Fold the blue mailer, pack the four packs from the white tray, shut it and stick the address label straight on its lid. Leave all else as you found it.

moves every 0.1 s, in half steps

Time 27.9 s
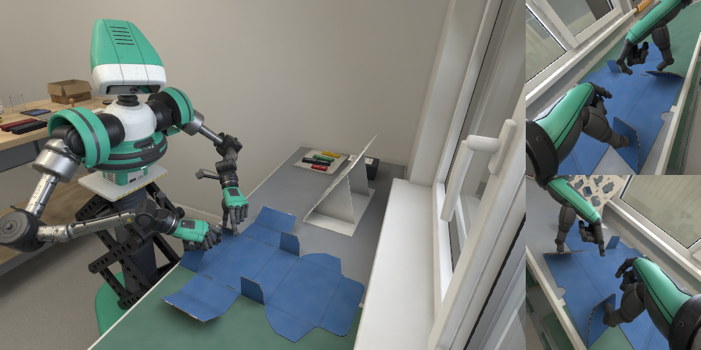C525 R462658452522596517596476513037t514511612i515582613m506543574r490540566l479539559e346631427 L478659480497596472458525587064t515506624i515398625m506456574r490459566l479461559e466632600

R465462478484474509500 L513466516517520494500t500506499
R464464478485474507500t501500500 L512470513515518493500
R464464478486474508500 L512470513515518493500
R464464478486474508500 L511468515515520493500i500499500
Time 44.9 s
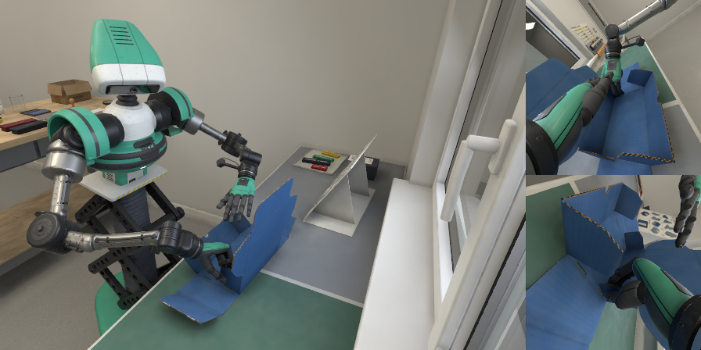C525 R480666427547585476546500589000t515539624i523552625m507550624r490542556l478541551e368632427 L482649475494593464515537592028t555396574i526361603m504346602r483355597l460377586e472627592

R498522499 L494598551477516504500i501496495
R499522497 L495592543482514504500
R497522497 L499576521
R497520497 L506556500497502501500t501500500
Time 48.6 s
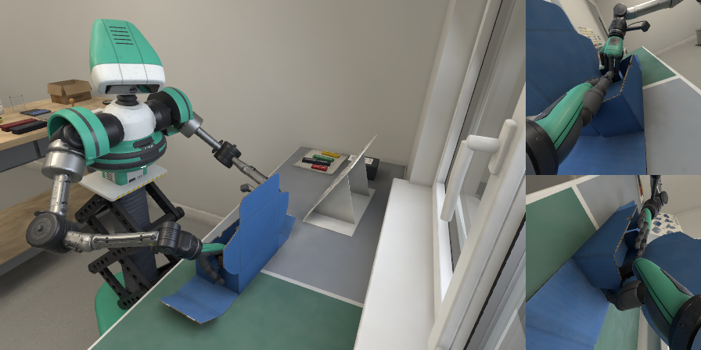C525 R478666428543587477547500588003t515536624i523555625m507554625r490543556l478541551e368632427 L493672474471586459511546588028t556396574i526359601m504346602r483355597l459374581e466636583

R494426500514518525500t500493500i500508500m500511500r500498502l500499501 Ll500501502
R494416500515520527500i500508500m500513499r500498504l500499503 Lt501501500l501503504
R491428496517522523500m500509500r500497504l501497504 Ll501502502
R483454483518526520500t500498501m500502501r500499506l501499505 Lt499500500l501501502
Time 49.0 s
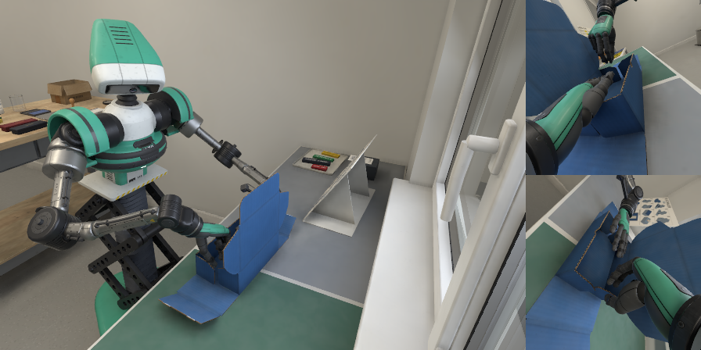C525 R475650428524595482561499579020t515530624i523563625m507566625r490540560l479539555e372626423 L493672474471586459511546588029t556397574i526359601m504346602r483355597l460377585e466636583

R474478467518528515500i501501501 Ll500502502
R468492454517530511500r500501503l500500502 Ll500502502
R466502453518532509500r500500502l500500502 Lt499499500
R465506451518534509500r500500502
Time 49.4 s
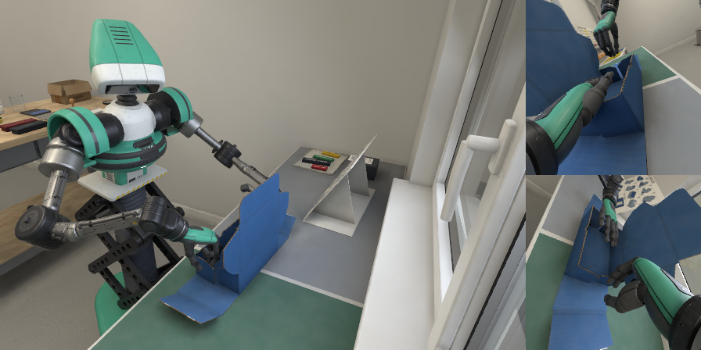C525 R467648419514599491578495563020t515529625i524564626m507565626r490540565l479539558e367624421 L493672474471586459511546588028t555396574i526359601m504346602r483355597l460378586e466636583

R465504451516532508500l500500502 Lt501500500
R465504451515532510500 L497530501
R465506451517532511500 Lt501501500l500499499
R465506451518532509500 Lt499500501
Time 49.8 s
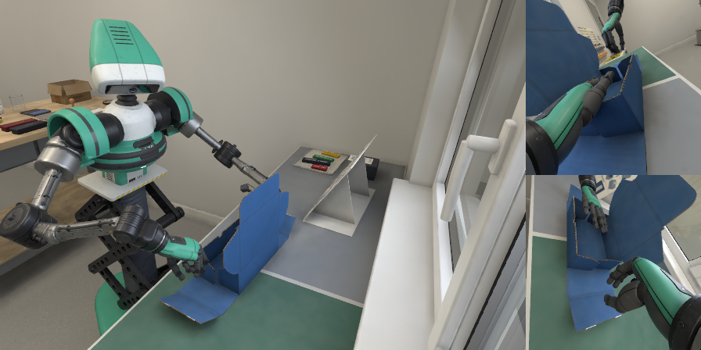C525 R458648409506600501591494541020t515529625i524564626m507565626r490541566l479539560e359622420 L493672474471586459511546588029t556396574i526359601m504346602r483355597l460378586e466636583

R467506451516532508500e460484493
R470510455512534507500
R473518458511534504500 Lt500501500
R476524461510536502500
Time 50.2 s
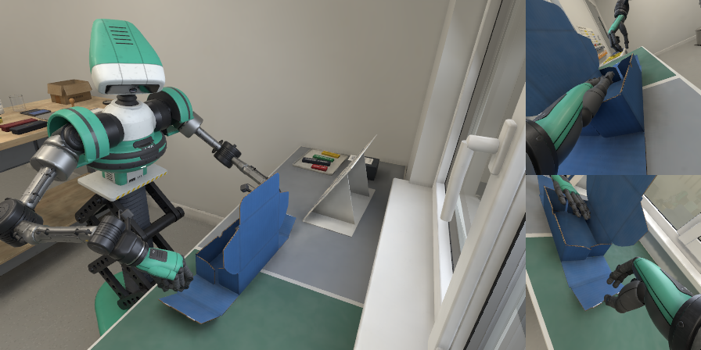C525 R451650401504599510599494516020t515529625i524564626m507565626r490541566l479539560e351619419 L493672474471586459511546588029t555396575i526359600m504346602r483355597l460377585e466636583

R478526462508536501500 Lt500500499
R478526462506536502500 Lt502500500l500499499
R480534467504534501500 Lt503501500
R488548481504530501500 Lt501500500
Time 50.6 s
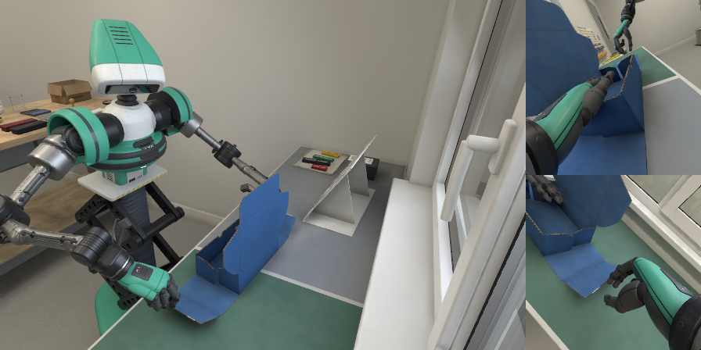C525 R445657394507599513599494490020t515529625i524564626m507565626r490541566l479539560e342618419 L493672474471586459511546588029t557397574i526359600m504346602r483355597l460376584e466636583

R495562492502526501500 Lt498499500
R502572501502522501500 Ll499501501
R505566504500518500500
R506540502 Lt499500500
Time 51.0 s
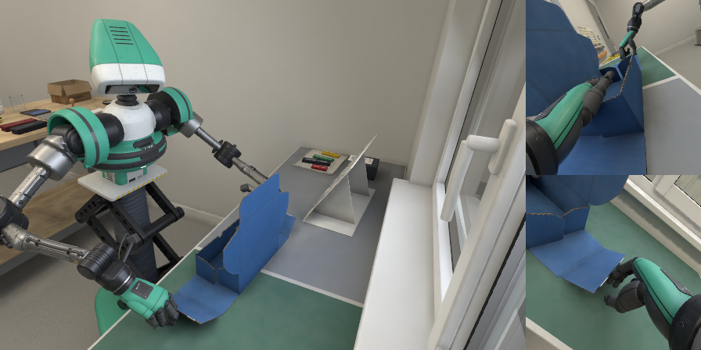C525 R445670394509599512597495475020t515529625i524564626m507565626r490541566l479539560e339621422 L493672474471586459511546588028t556396574i526359600m504346602r483355597l460377585e466636583

hold
hold
Ll501500500
Lt499500501
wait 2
R505502498
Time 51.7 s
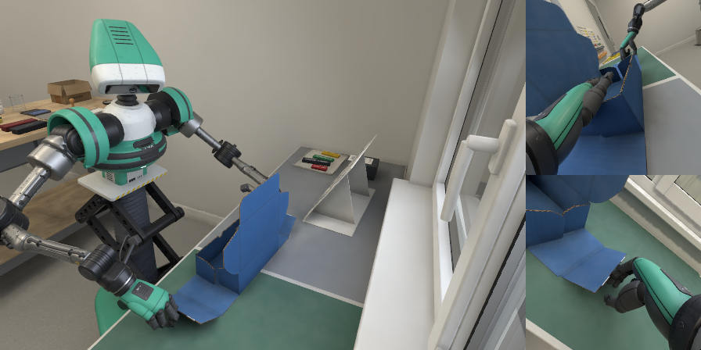C525 R445670394509599512597494475020t515529625i524564626m507565626r490541566l479539560e339621422 L493672474471586459511546588028t554396575i527359600m504346602r483355597l460377585e466636583

Lt501500500l500501501
hold
hold
R511486506504498501500 Lt501501500l499500500
R517470513506496500500
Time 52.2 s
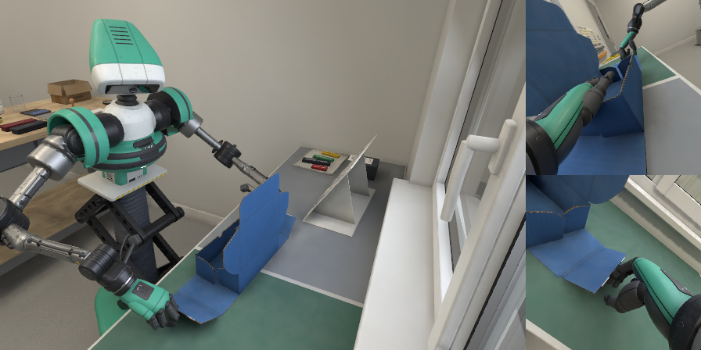C525 R445670394509599512597495475020t515529625i524564626m507565626r490541566l479539560e340621422 L493672474471586459511546588029t556396574i527359600m504346602r483355597l461378586e466636583

R519468518507496498500 Lt499500500
R518474522505496498500
R519478524504496500500
R520486527506494500500i500501500 Lt499500500
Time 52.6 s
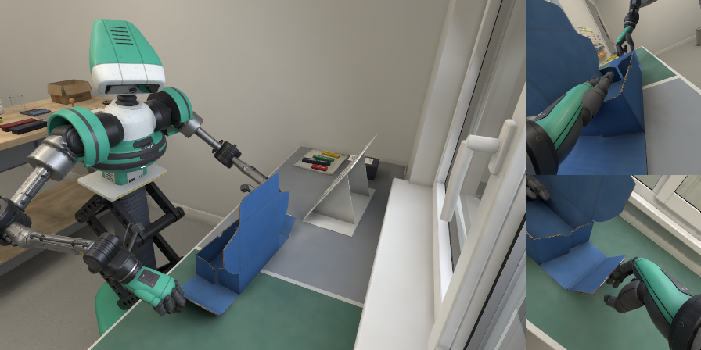C525 R449662399510598517597494478020t515529625i524564626m507565626r490541566l479539560e342621421 L493672474471586459511546588029t555396574i527359600m504346602r483355597l460378585e466636583

R520512527505494498500
R518538526501496496500 Lt499500500l500499500
R518550526500496496500 Lt501500500
R519548524
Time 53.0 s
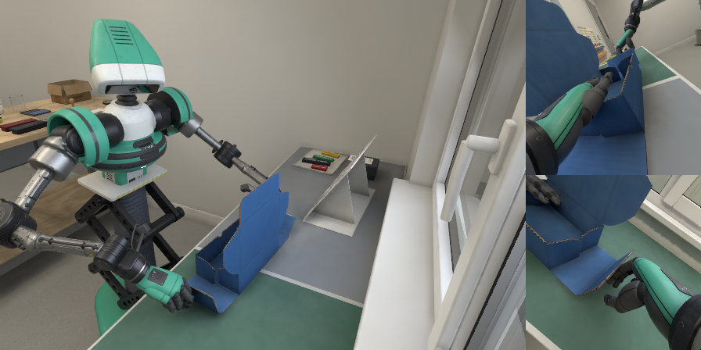C525 R452666405511598519598493481020t515529625i524564626m507565626r490541566l479539560e343625423 L493672474471586459511546588028t553396574i527359600m504346602r483355597l460377585e466636583

R514530518i500501500 Ll500499499
R512512513499498497500i500501499 Lt499500500
R507494509497496490500 Lt499500500l501500500
R505482508497494484500 Lt501501500
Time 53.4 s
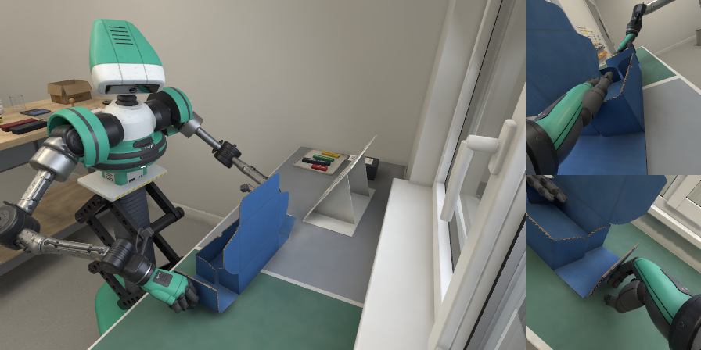C525 R454670408515597518598488483020t515529625i523563624m507565626r490541566l479539560e343627424 L493672474471586459511546588028t553396574i527359600m504346602r483355597l460376584e466636583

R507468511495490479500
R511458515491484479500i501502501 Lt503501501l500500499
R514456520490476481500i501502501 Lt504502501
R519458522490470486500 Lt502501501l500501500
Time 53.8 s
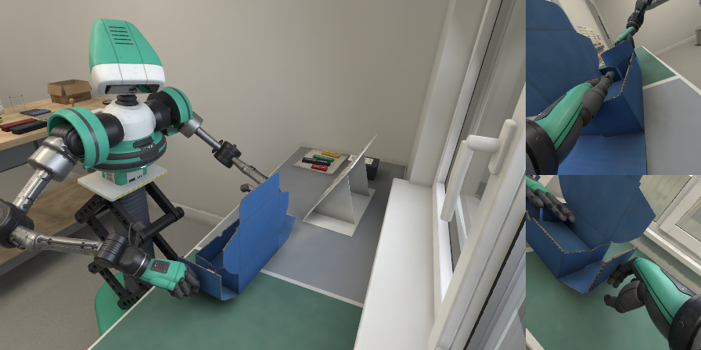C525 R456662411528595515596473495021t515529625i523565625m507565626r490541566l479539560e339626425 L493672474471587459511545588029t556397575i527359600m504346602r483355597l461376584e466636583

R524462528491466490500 Lt498500500
R529464530492464493500 Lt498499500i500498497l499501501
R528470532494462493500 Lt498499499l499502502
R530472533494462493500i501501501 Lt498499499
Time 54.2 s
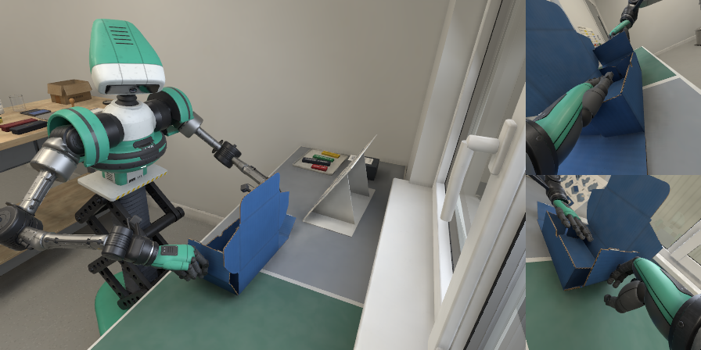C525 R461654417530594517593468518020t515529625i523564625m507565626r490541566l479539560e346627424 L493672474471586459511546588029t554396575i526359600m504346602r483355597l460378585e466636583

R529472530493464495500 Lt497498499l500501501
R528470528493464497500 Lt497499500
R527474525494464500500 Lt497499500
R527482525493466502500
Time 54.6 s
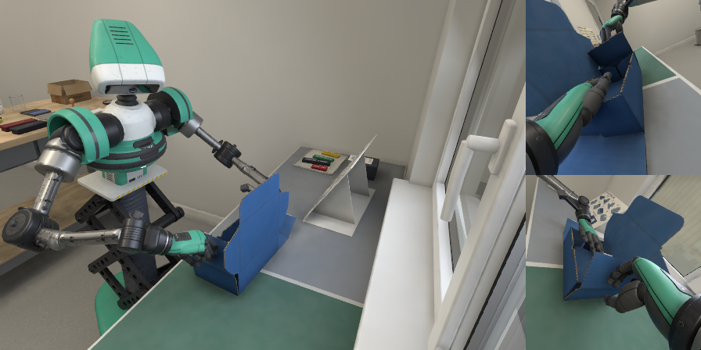C525 R466647424527594520581467547020t515529625i524563625m507565626r490541566l479539560e358628423 L493672474471586459511546588027t550394574i526359601m504346602r483355597l460379586e466636583

R529494526490466503500 Ll500499500
R527504525489466507500
R525514520488466508500i500503501 Lt499500501l501500501
R522524515490466509500i500504501 Ll500499500
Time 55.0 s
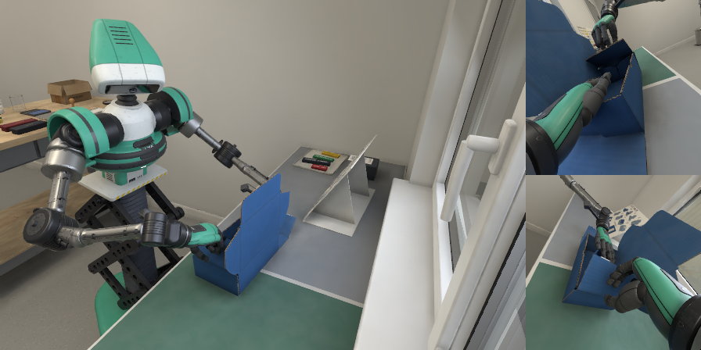C525 R471647429519596519567474569019t515529625i524562625m507565626r490541566l479539560e371626424 L493672474471587459512546588026t550394574i526359601m504346602r483355597l460378586e466636582

R517536506496468505500i501505501
R512546496502470501500i501506501 L497528503l500499499
R507550492500476500500i501506501 L497526501t501501500l500499499
R506548496497484503500i500502500 L497526501
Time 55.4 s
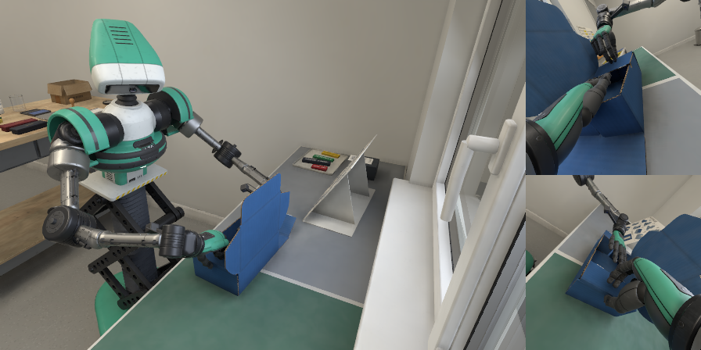C525 R473654430513597521550475583023t515528625i524567626m507564625r490541566l479539560e381626426 L493672474471587459512545588027t549394574i526359601m504346602r483355597l460376584e466636582

R505534498496492505500t500502499i499498499m499500500 L497524501
Ri499497499m499499500 Lt500500501l500501501
L497524503
Ri500499500m500499500 Lt499499500
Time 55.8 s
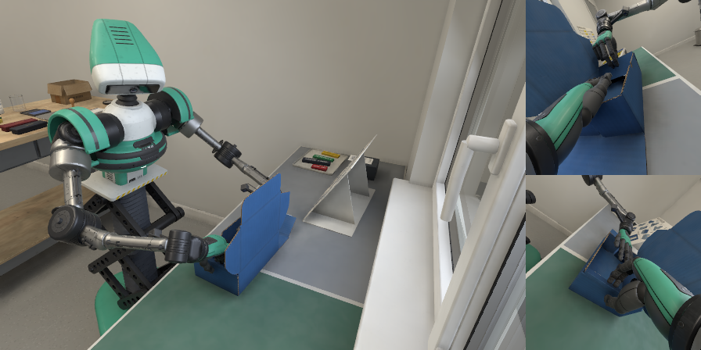C525 R473657430511597520547477585023t515529624i524566625m506566625r490541566l479539560e383626427 L493672474471586459511546588027t550395575i526359601m504346602r483355597l460377585e466636583

Rt500506499i500497499m500497499r500500499l500500499 Ll499500500
Rt501507498i499496499m500496498r500500497l501500498 Lt500501500l499501500
Rl501500497 Lt501501500l499500500
R497514497r500500498 Ll500501500
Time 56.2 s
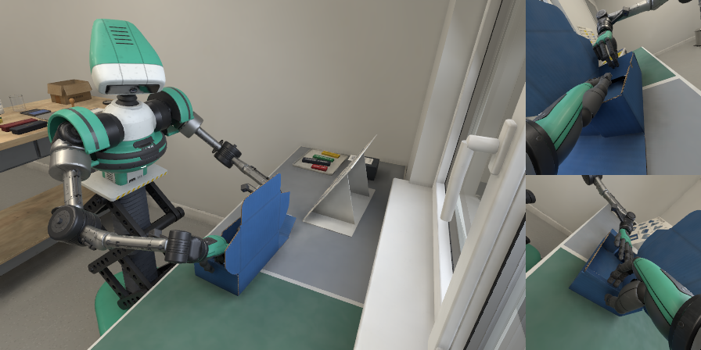C525 R473657430511597520547477585020t515531624i523566625m506566625r490540563l479539557e383626427 L493672474470586459511546588027t551395574i526359601m504346602r483355597l459376584e466636583

R494520498t500505499m500495499l500501499 Ll500501501
R494524498
R496528499497502501500t501503500i500496499 Ll501501501
R499530497497502503500t501503500i500496499 L497520501
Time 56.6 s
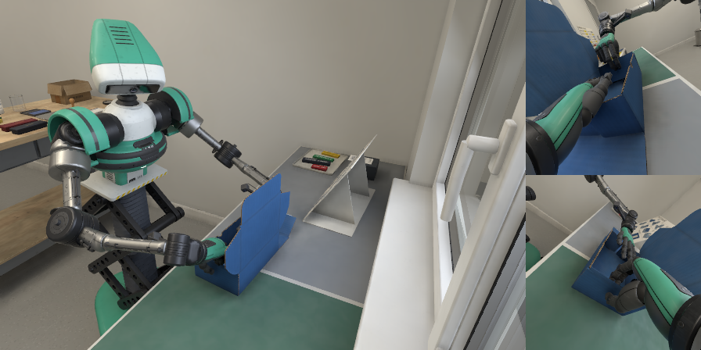C525 R472660431512597519547478585017t515533623i523565625m506564625r490541563l479540557e382627427 L493672474470586459511546588028t551395574i526359601m504346602r483355597l460378586e466636583

R500528496t501504499m500496499r500500499l500500499 L497518501
R498522493502500501500t500505499i500495499 L497514501l500501501
R498516493507500498500t500506498m500495498 L497512501
R497514492510502497500t500507498i499494498m500494498r500501499 Ll500501501
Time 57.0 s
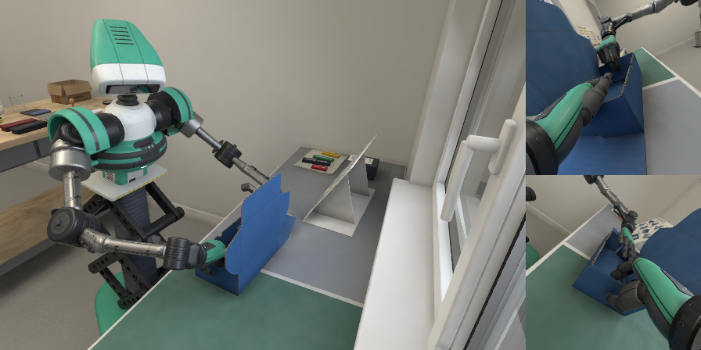C525 R472661431512597521547475585017t515533623i524565625m507565625r490541562l479540556e382628427 L493672475470586459511546588028t551395574i526359601m504346602r483355597l461379586e466636583

R498512493508502497500t500508498i499493498l500500499
R498518495502502501500t500509498i499492498m499493498 Lt500500499
R499524497493502506500
R501532498488500508500t501510497i499491498m499491497r499500499l500501499 Lt501500500l500499500
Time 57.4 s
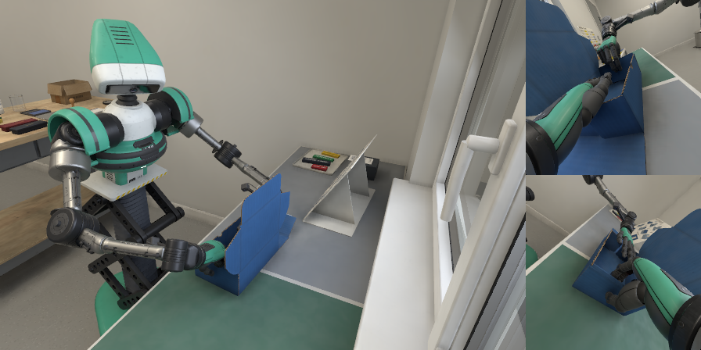C525 R472661431514597522547474584016t515534623i524565625m506565625r490542561l478540555e381628428 L493672475469586459511546588028t551395574i526359601m504346602r483355597l461379587e466636583

R501538498488500510500t501511497i499490498 Lt502500500
R501540498488502510500t501514495i499492498r500500499 Lt503501500l500499499
R501542498489502511500 L499514497t499500500l499499498
R501546498489502511500t501515494i499492497m500492497l501500499 Lt499500500l499498498
